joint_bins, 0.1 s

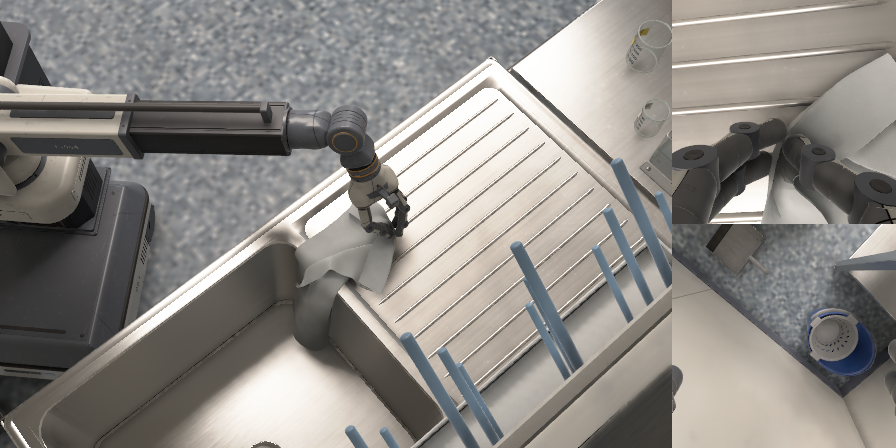R joints -18 109 225 0 -109 -72, 629 23 1022, 0 0 -100, 0 100 0, 126, tips 0 -75 146, 12 74 147, -12 74 147. L joints 89 98 252 20 -75 37, 138 928 938, 33 37 -87, 62 -78 -10, 1, tips 0 8 147, 12 -6 148, -12 -13 146. Torso joints 549. Camera 808 888 2418, -41 -4 -91, -9 100 0

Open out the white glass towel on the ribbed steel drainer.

128 128 128 128 128 128 255 128 128 128 128 128 128 128 128 128 132 126 128 135 137 123 0 128 128 128 128 128 128 128 128 128 128
